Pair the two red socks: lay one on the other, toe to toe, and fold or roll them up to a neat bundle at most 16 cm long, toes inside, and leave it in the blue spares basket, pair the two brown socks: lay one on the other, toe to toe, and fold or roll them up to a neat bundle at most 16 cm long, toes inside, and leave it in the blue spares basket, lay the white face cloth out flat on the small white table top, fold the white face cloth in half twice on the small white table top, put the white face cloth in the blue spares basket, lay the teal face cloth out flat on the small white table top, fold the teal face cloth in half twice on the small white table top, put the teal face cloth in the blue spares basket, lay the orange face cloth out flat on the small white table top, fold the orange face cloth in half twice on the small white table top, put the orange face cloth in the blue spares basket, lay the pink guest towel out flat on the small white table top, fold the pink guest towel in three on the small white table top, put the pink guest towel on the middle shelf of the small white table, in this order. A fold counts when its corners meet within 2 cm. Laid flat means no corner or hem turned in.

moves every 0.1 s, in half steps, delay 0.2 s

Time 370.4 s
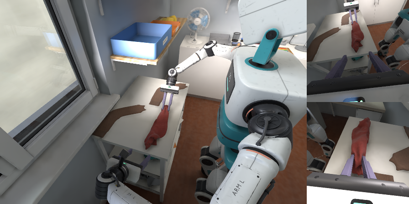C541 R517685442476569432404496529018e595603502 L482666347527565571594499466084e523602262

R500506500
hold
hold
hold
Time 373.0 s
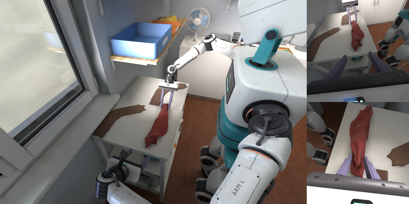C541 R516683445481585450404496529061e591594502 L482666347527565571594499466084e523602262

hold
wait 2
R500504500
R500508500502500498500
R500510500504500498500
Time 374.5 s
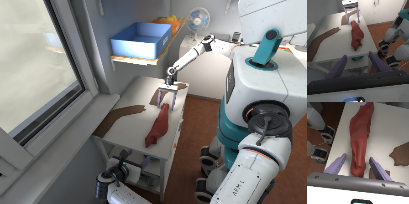C541 R516686445482586453404496528088e589594501 L482666347527565571594499466084e523602262

R496488500500500500475
R496490500
R498494500
hold
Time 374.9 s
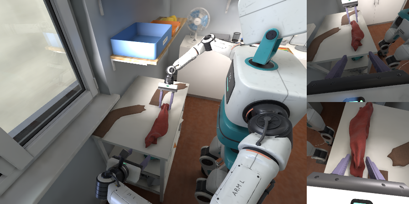C541 R515684445482586453404496528060e589593501 L482666347527565571594499466084e523602262

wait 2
R500500502500500500460
R500500502500500500460
R500500500500500500460
hold
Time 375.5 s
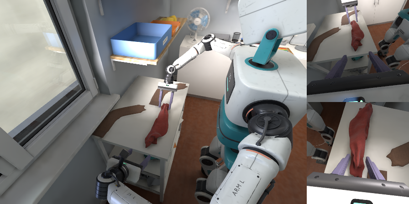C541 R515683445482586453404496528060e589593501 L482666347527565571594499466084e523602262

hold
R500500500500500500463
hold
hold
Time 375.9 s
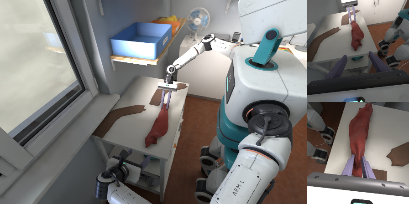C541 R515683445482586453404496528020e589593501 L482666347527565571594499466084e523602262

hold
hold
hold
hold
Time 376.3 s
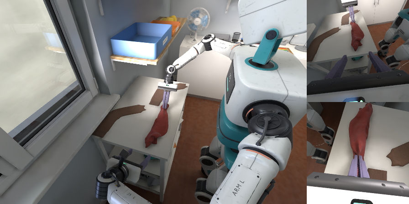C541 R515683445482586453404496528004e589593501 L482666347527565571594499466084e523602262

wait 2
R500492500
R500484502
R500476502
R500474502
R501478506
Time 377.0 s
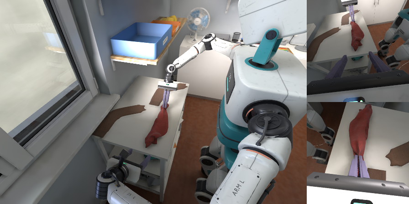C541 R515681445482586453404496529004e589592501 L482666347527565571594499466084e523602262

R502484514
R502490522
R501496528
R501504528
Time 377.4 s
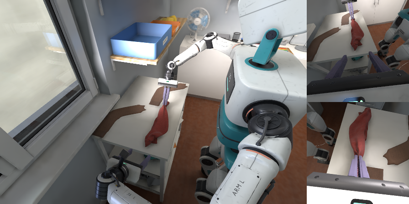C541 R515676448482586453404496528004e591590502 L482666347527565571594499466084e523602262

R501510524
R502520514
R501526506
R500524500
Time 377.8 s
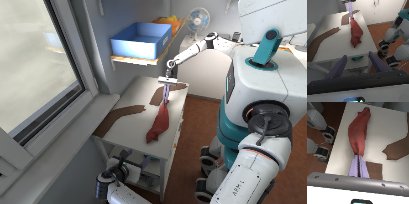C541 R516678453482586453404496528004e593591503 L482666347527565571594499466084e523602262

R500516500
R502508500
hold
R500500500
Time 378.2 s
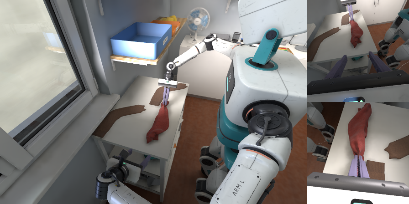C541 R516682454482586453404496528004e592593502 L482666347527565571594499466084e523602262

hold
L502500502500500500491
R502496498 L507500513496500502500
R505490494 L512502523490500503477
R509486495498500500500 L518502536485500504500
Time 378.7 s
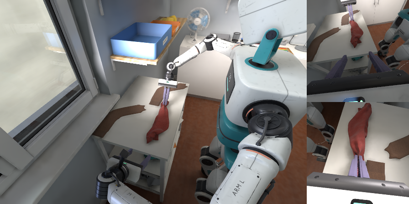C541 R516682453482586453404496528004e592593503 L482666348526566571594499466084e523602262

R509484495 L523504545483500506464
R507482495496500502500e508488505 L525506549481500508500e482488514
R507478495e510488503 L525506549481500508488e478484518
R505476494496500500500e508494503 L523506547481500508500
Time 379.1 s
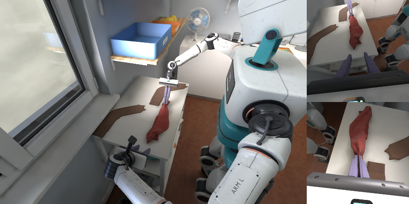C541 R518679452482586452404496529004e594592503 L487667356524574563594499466047e522601263

R503478494e508492503 L521508545481500508489
R505478492498498502500 L520514542481500506500
R505474492496500502500 L520518542481500506491
R503472492 L522520543481500508500
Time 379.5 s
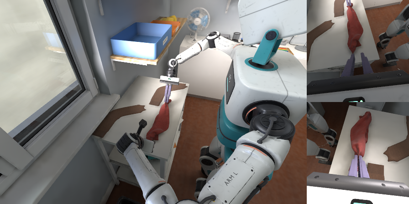C541 R519674451482585450404496529004e596590504 L492669366519584551594500466024e517598267

R503476492496500500500 L522522541481500506496
R503480492 L517518532485500504500
R503484494 L512514523489500505500
R500490498 L507508513
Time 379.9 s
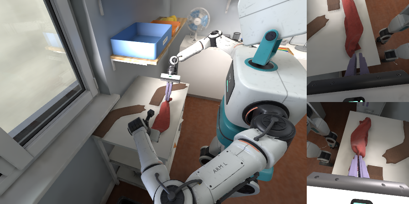C541 R519669450481583448404496529004e598588505 L496674375515591539594499466011e510598277

hold
hold
hold
R500500500500500502500
hold
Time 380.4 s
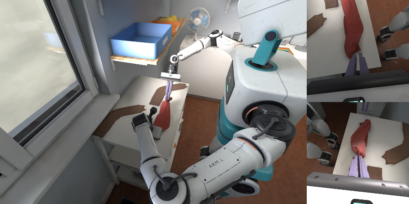C541 R519667449481583448404496529004e599588505 L498675378513592536594500466011e508598281

hold
hold
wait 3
R500504500 L507502509500500500503
R500510500 L514506520500500500496
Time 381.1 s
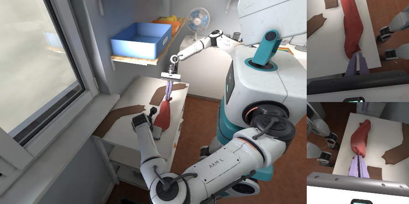C541 R519667449481583448404496529004e599588505 L498675378513592536594500466011e508598281

R500518500502500498500 L519514530
R500524500 L520518534500500500490
R500532498504500498500 L519522532
R500538498506500499500 L517528526
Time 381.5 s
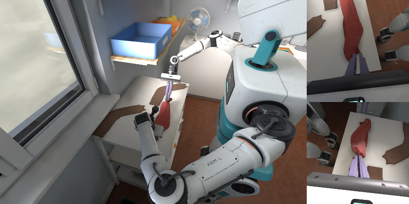C541 R519669449481583448404496529004e599589505 L500677381513592536594500466014e507599284

R498544500506500499500 L514534518e494508519
R498546500504500498500 L509536509e497508514
R500538502504500500500 L504530504e501516506
R502526502504500500500 L502526500e502512502
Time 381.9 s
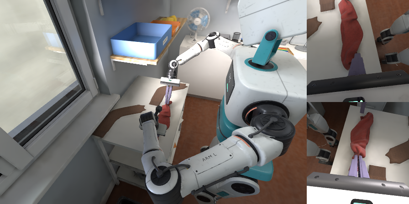C541 R519677449482585451404496528004e595591504 L504683387513592536594499466000e505601290

R500512502 L500514500e502508500
Le500502500
R500500500 L500500498
hold
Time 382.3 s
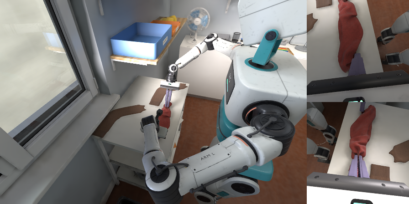C541 R519683449482586453404496528004e593593503 L505688388513592536594500466000e505604291

hold
R500500500500500500536
hold
hold
hold
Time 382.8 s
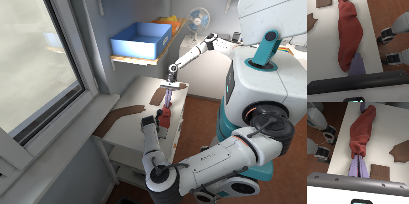C541 R519683449482587453404496528004e593593503 L505688387513592536594500466000e505604290

hold
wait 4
L500502500
L500504500
L500506500
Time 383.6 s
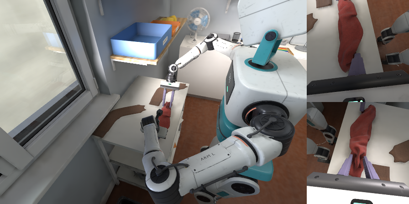C541 R519683449482587453404496528040e593593503 L505688387513592536594500466000e505604290

L500506500
L500504500
L500504500
L500506500
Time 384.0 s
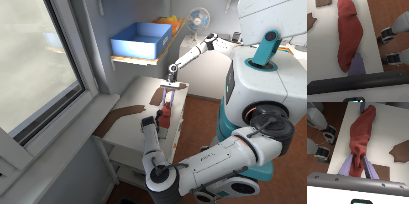C541 R519683449482587453404496528040e593593503 L505689387513592536594500466000e505604291

L500506500
L500504500
L500506500
hold
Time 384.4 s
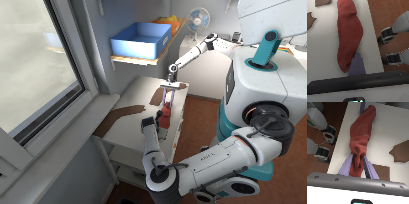C541 R519683449482587453404496528040e593593503 L505690387513592536594500466000e505605291

hold
R500496502
R498490502
R498486504
R500488504
R500492502
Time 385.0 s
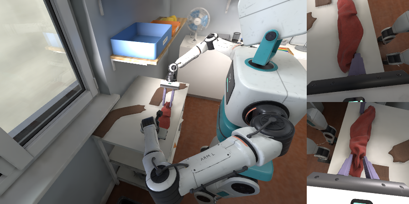C541 R519681449482587453404496528040e594592503 L505690387513592536594500466000e505605291

L502504500
hold
hold
R500502500500500500460
hold
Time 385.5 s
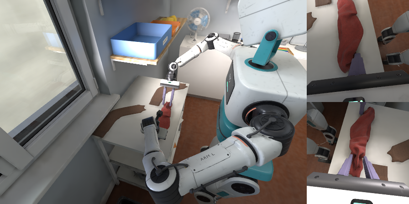C541 R519680450482587453404496528040e594592503 L505690387513592536594500466000e505605291

hold
hold
hold
hold
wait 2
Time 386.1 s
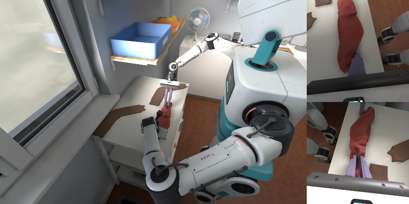C541 R519681450482587453404496528003e594592503 L505690388513592536594500466000e505605291

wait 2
R500490502
R500482504
R501484512e506486503
R502488518
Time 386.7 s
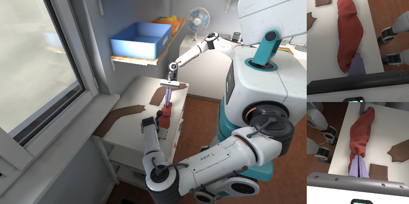C541 R519680450482587453404496528002e595592503 L505690388513592536594500466000e505605291

R505496525
R505504527
R505512525
R504516519
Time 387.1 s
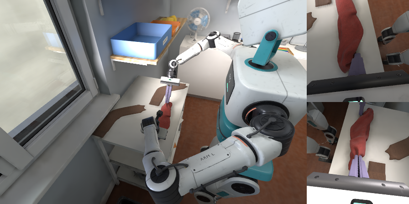C541 R520677453482587453404496528002e597590504 L505690388513592536594500466000e505605291

R503518508
R502516504
R500510502
hold
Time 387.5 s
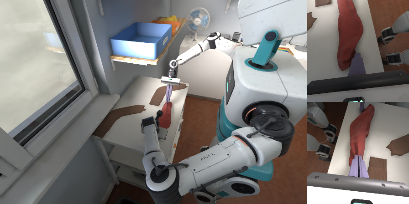C541 R521680457482586453404496528002e598591504 L505690388513592536594500466000e505605291

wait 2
R500500500500500500540
R500500500500500500540
R500500500500500500540
R500500500500500500540
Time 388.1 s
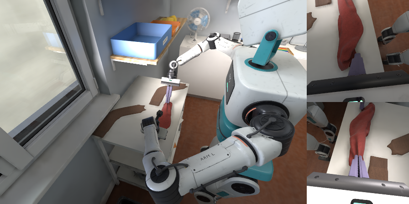C541 R521681457482587453404496528002e597592504 L505690388513592536594500466000e505605291

R500500500500500498540
R500500500500500498535
R498500500500500500500
hold
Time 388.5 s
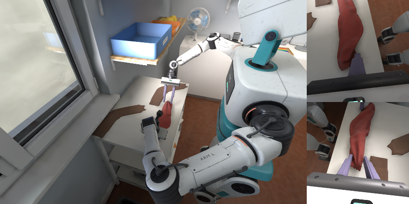C541 R521681458483587453404496528050e597592504 L505690388513592536594500466000e505605291

L500506498
hold
hold
R504504500496500502500 L500488498502500498514
R508508501494500501500 L496470496504500498523
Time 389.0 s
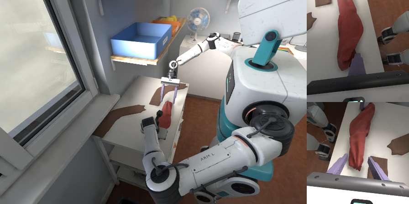C541 R521681457483587453404496528078e597592504 L505690388513592536594500466000e505605291

R510510503492500503500 L493452493508500497500
R508512503490500503500 L492446485511500495531
R504512500492500501500 L485450470515500494500
R500510500496500502500 L478458459519500494511
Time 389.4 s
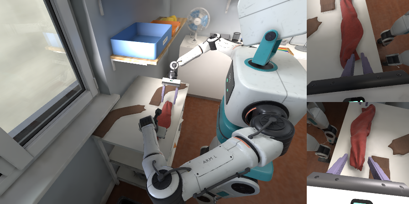C541 R523683458481584449404496528078e599594504 L504683386515590541594500466033e506603287

R500508500498500502500 L475468451521500492500
R502508500 L475474449521500492509
R500506502498502500500 L475480447521500492500
L475484447521500492507
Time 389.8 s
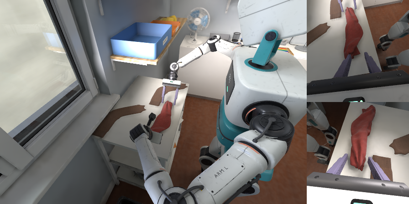C541 R523685458480582446404496528078e600596504 L499674377519583553594500466059e512601275

R500502500498500500500 L475492447519500492500
R502504500 L477496449519502492504
L482496460517500494500
L487496470510500497500
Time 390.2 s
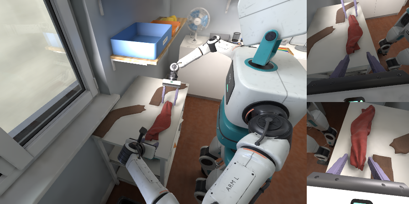C541 R523686458480581445404496529078e600597504 L493671365524573565594499466070e520603265

L494498485504500498500
hold
hold
hold
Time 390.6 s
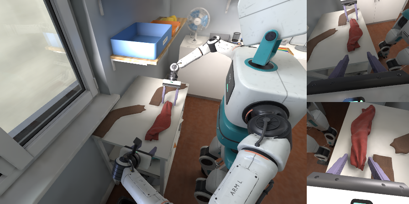C541 R523686458480581445404496529078e600597504 L491670360526567570594499466070e523604262

hold
R500502500
R500504500
R500506500
R500506500
R500504500
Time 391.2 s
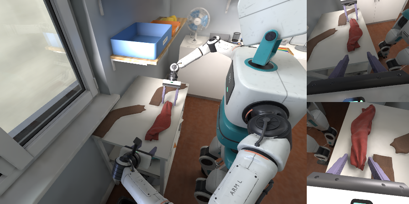C541 R523687458480581445404496529078e599597504 L491670360526567569594499466070e523604262

R500504500
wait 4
R500506500
R500506500500500500460
R500504500500500500460
R500504500500500500460
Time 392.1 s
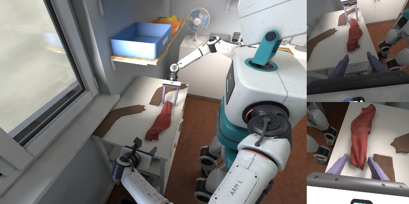C541 R523687458480581445404496529077e599598504 L491670360526567569594499466070e523604262

hold
hold
R500504498500500500460
R502504498502500500490
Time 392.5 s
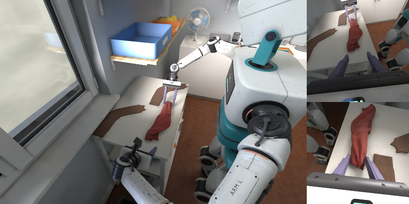C541 R523687459480581444404496529046e600598504 L491670360526567569594499466070e523604262

R502504498502500500490
R502504498500500500490
R498506500500500500490
R498504498500500500490
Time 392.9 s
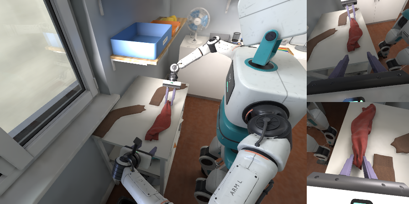C541 R523687458480581445404496529028e600598504 L491670360526567569594499466070e523604262

R500504498500500500490
R500504498500500500491
R500504498500500500493
R498504498500500500495
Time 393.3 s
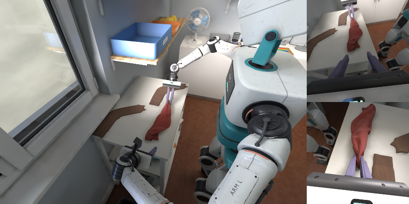C541 R523687458480581445404496529010e599598504 L491670360526567569594499466070e523604262

hold
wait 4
R498490498502500500500
R498476496504500498500
R497462492510500499500
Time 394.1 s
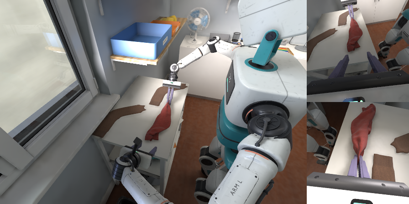C541 R523687458480581445404496529006e599598504 L491670360526567569594499466070e523604262

R497454488514498498500
R494452483519498494500
R490456479523500492500
R488462479527500491500
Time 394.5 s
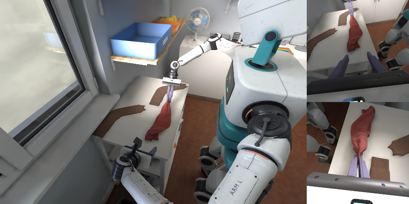C541 R523680456481585451404495528006e600593505 L491670360526567569594499466070e523604262

R488466477529500491500e450452483
R489474475531500491500e440452476
R491482473531500489500e435456469
R493490475531500489500e432464463
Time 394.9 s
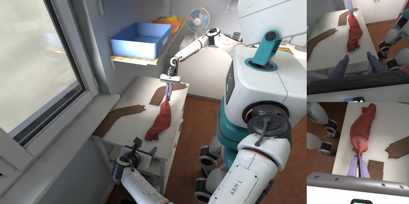C541 R520671451487594468404496527006e592583503 L491670360526567569594499466070e523604262

R494496481531500491500e432466457
R495500487533500491500
R497502494533500491500
R496500496531500491500
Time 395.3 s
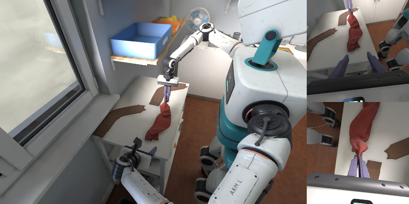C541 R518669446495600492404497526006e578574495 L491670360526567569594499466070e523604263

R494498495531500491500
R494498485531500491500
R491498475531500489500
R489496469533500489500
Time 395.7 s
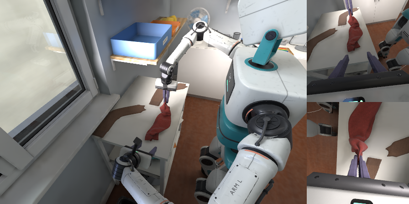C541 R517670444502599516403497526006e564570483 L491670360526567569594499466070e523604263

R489498469533500491500
R489504471531500491500
R489512475531498491500
R489520473531498491500
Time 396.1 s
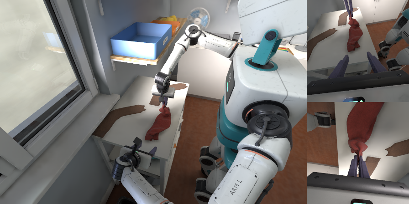C541 R514670437510590543403499526006e547571459 L491670360526567569594499466070e523604263

R489526469531500491500
R489530469531500493500e478576409
R491528473529498493500e488584420 Le500500500
R494524479523498494500e497572435
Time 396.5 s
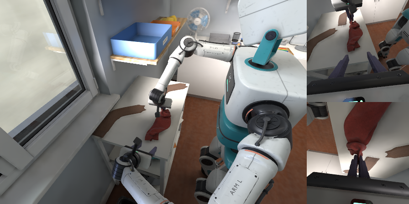C541 R512674431516578560403500526006e541579443 L491670360526567569594499466070e523604263

R496518485517500496500e503550450
R497510492508500499500e503524472
Re501508494
hold
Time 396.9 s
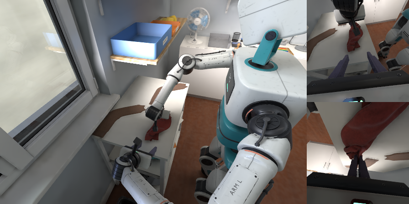C541 R510680426520565574403501526006e540595427 L491670360526567569594499466070e523603263

hold
hold
hold
R499502494496500502500
